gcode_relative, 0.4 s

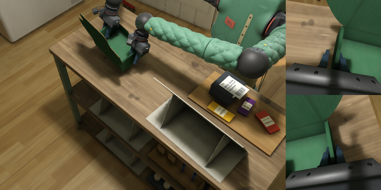R 697 -441 82, 34 -4 -94, -9 -100 0, 17. L 718 -212 82, 34 -3 -94, -9 -100 0, 26. Camera 1406 545 1218, -41 -41 -81, -71 70 1

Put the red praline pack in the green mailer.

T1 G91 G1 X-9.0 Y-14.1 Z66.4 A5.5 B12.4 C-18.1 S31.3
T2 G91 G1 X-30.8 Y73.4 Z34.2 A1.3 B13.9 C0.2 S33.5
